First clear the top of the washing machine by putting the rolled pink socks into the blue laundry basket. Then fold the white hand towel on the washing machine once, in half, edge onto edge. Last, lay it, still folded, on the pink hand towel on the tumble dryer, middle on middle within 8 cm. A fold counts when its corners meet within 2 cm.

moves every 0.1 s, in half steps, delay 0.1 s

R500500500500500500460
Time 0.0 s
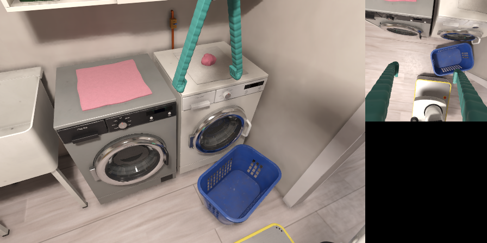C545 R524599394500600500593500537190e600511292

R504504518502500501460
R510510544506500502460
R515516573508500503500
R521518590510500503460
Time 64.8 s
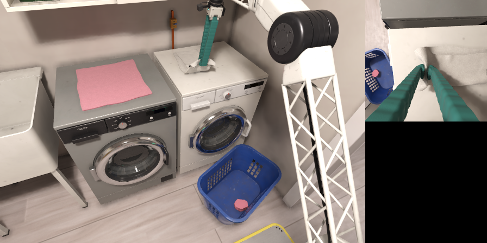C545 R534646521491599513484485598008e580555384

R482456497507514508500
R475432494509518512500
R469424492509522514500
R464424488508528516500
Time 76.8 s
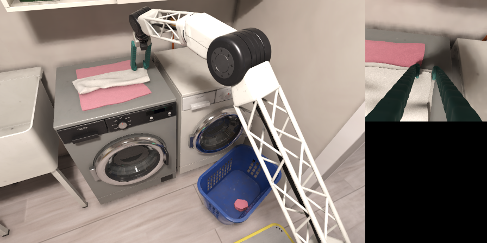C545 R439662534479581555594500535044e538564373

R500512500
R500498500
hold
hold
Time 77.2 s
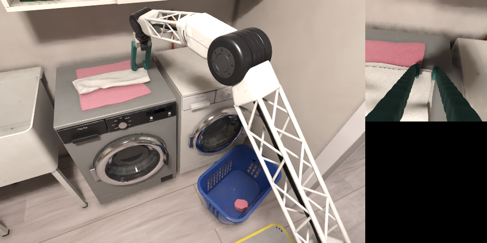C545 R439662534479581555594501535044e538564373

hold
hold
hold
R500502500501500498491
hold
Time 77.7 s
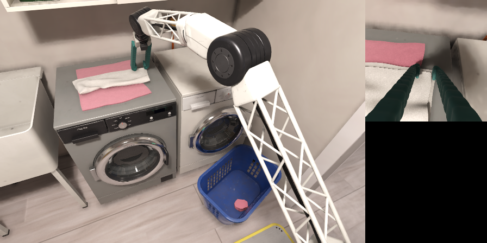C545 R439662534479581555594500535044e538564373

hold
R502502501
hold
R502502501500500500497
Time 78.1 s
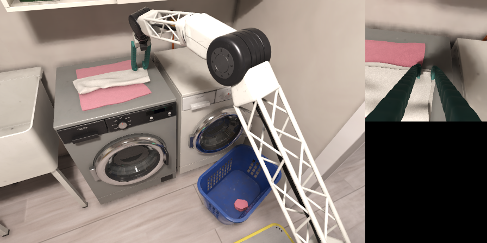C545 R439662534479581555594500535035e538564373

hold
hold
R500502500500498500492
R496502499
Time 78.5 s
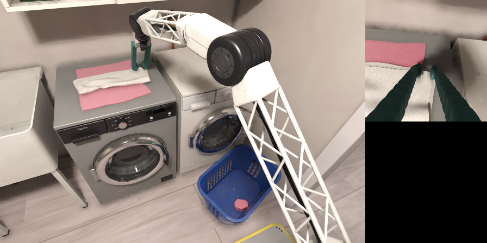C545 R438662533478581555593501536028e538564373

R492502497501500498490
R488504496501500498490
R488502496500500500490
R490502497500500500493
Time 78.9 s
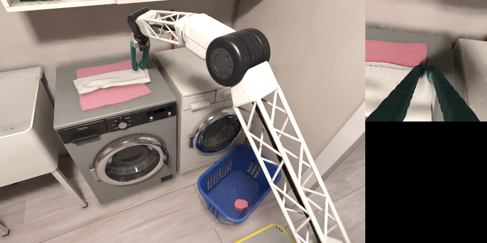C545 R437662533478581555593500536010e537565373

R491502496500500500495
R491502496
R491502496
hold
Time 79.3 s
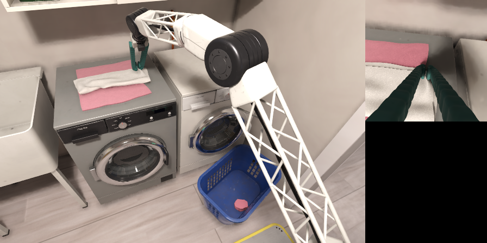C545 R435662532478581555593501536004e536565373

hold
hold
hold
R500486503
R502474507
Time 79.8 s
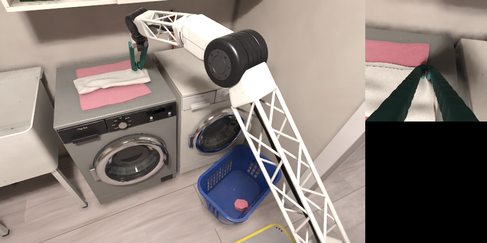C545 R435662532478581555593501536004e536565373

R509472514
R515482521
R516498522
R513510519
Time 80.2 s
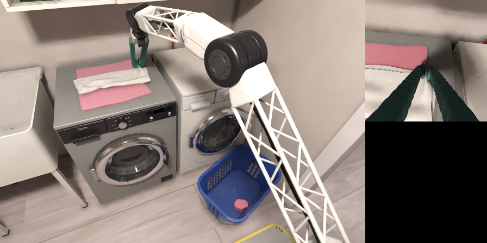C545 R437658535478581555593500536004e537567375

R511518513
R505518506501500498530
R502510501
hold
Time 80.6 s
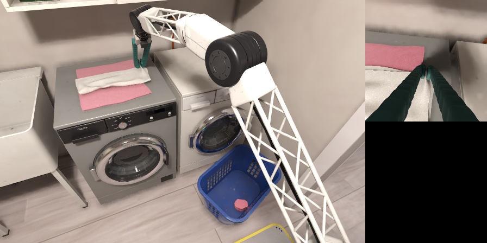C545 R438661538479581555593500536004e537567376

hold
hold
hold
hold
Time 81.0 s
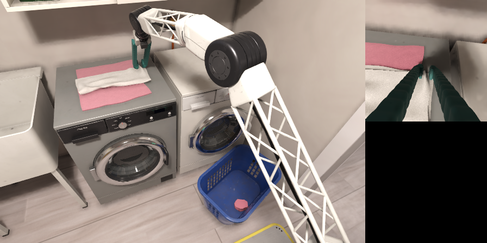C545 R438661538479581555593500536033e537567376

hold
R500498500
R501482496
R502462491500500500526
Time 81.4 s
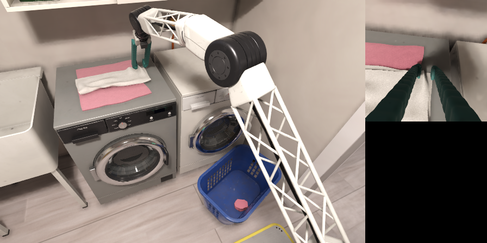C545 R438659537479581555593500536034e537567376

R496442482
R486436475502500501500
R468440462503500502500
R453446453506502502500
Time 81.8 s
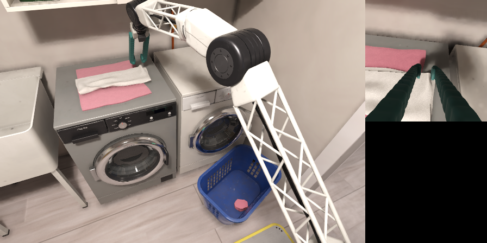C545 R435648532478580556593500536042e537563371

R444456449506500502500
R447458451506500502500
R457466461506500502500
R464474468
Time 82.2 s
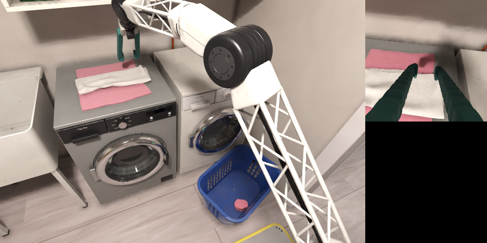C545 R424639521478577560593500536060e534559363

R479484482
hold
R502500501
hold
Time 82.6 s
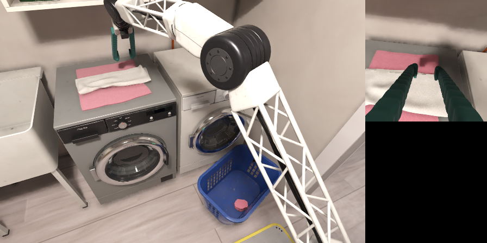C545 R422637520477577560593500536060e532559361

hold
hold
R517512517497500500486
R534526535496500499500
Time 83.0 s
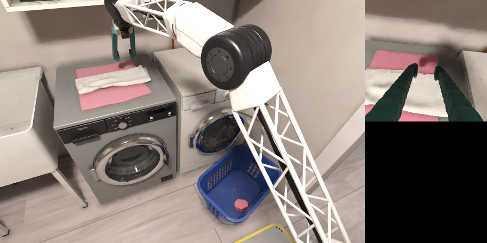C545 R423638521477577560593500536060e533559362

R549540548494500498500
R550542550494500498500
R550542550494500498500
R542538541
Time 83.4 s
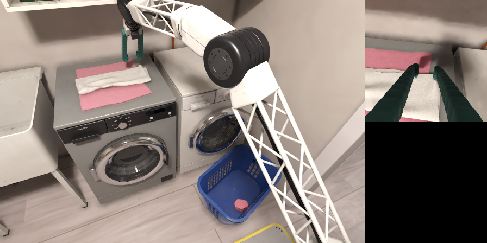C545 R433647531478580556593500536046e536564371

R531536528498500499500
R517538517
R508540509
R505538504
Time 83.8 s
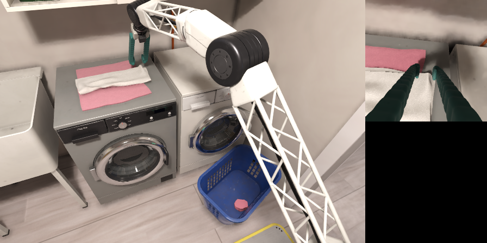C545 R437655536478581555593500536046e537566375

R503534500
R500528500
R500516500498500499500
hold
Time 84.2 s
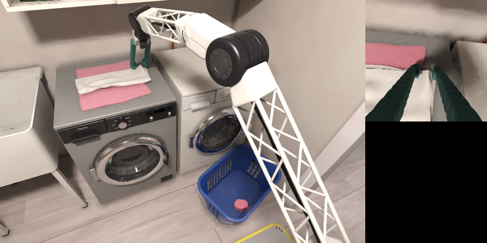C545 R438661536479581555593500536046e537566375

hold
R501500498500500500490
hold
hold
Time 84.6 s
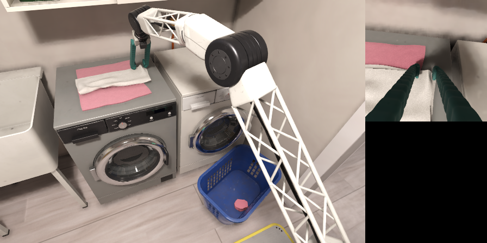C545 R438661536479581555593500536046e537566375

R500498500
hold
hold
R500500500500500500490
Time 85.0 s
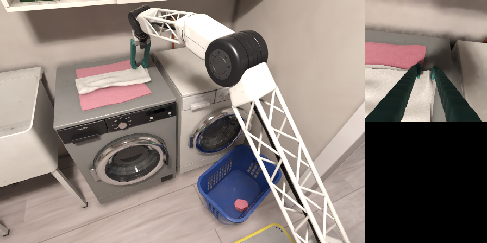C545 R438661536479581555593500536036e537566375

R498500499
R497500498500500500490
R494500498500500500490
R494500498500500500490
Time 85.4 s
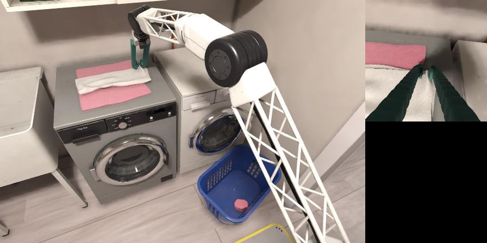C545 R437661535479581555593500536016e537566375

R494500498500500500492
R494498498500500500494
R494500498
R494500498
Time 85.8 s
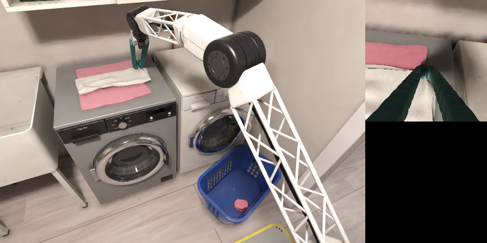C545 R435661535479581555593500536003e536567375

hold
hold
hold
R501488498
R503476500
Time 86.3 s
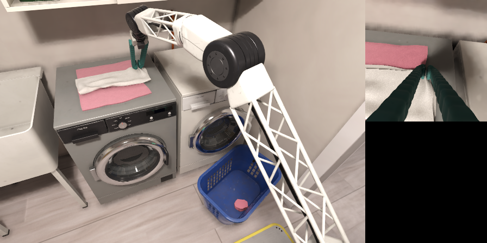C545 R435660535479581555593500536003e536567375

R504470501
R503474502500500500517
R502484501
hold
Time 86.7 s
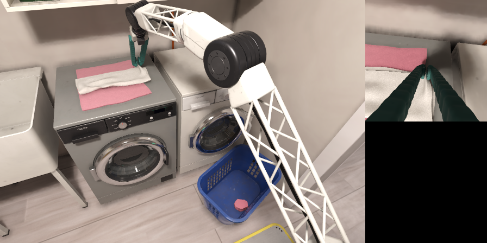C545 R436655535479581555593500536003e536567375

hold
hold
hold
hold
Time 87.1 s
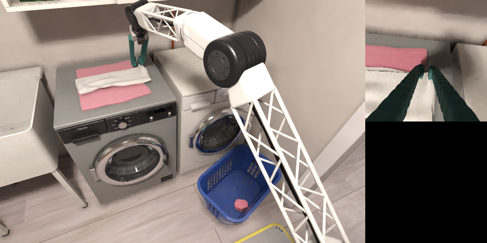C545 R436655535479581555593500536020e536567375

hold
R503498500500500500514
R504500501
R508500503500500500524
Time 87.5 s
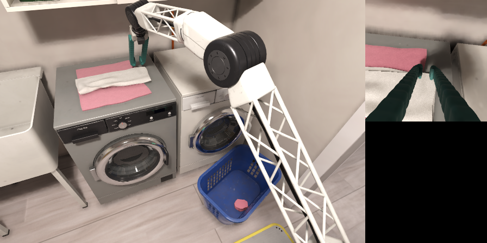C545 R436655535479581555593500536037e536566375

R514500505
R516498505500500500522
R518498506
R517500507
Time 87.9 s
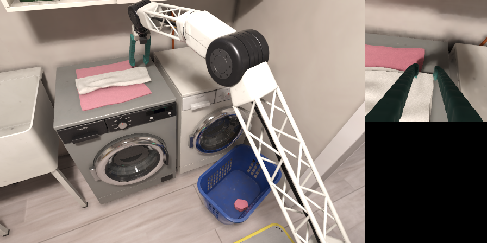C545 R439655536479581555593500536062e538565375

R517500507
R515500503
R513500502
R509496502
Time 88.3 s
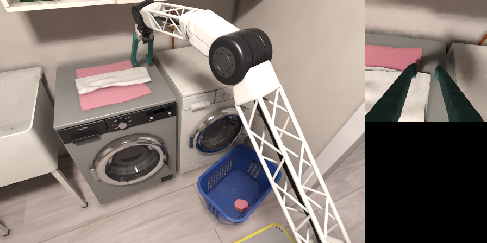C545 R442655537479581555593500536064e540564375

R508478493
R507454480500500500540
R500436460500500500540
R488434442500500500540
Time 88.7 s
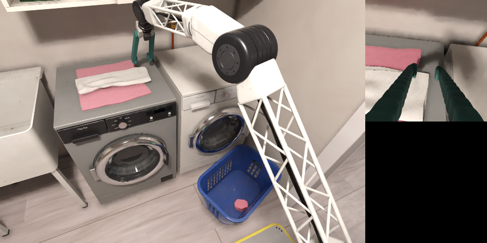C545 R443647533478581555593500536064e542560371

R473438425503500500540
R462446417503502500540
R454454414502500501538
R456460421502500501500
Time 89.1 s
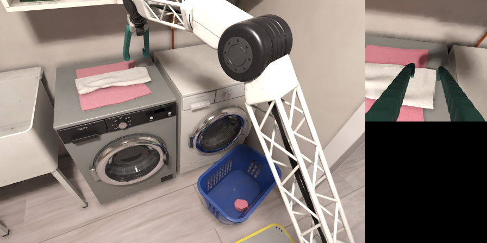C545 R436635516478579557593500536089e542551358

R465466432
R472474447
R486486472
hold
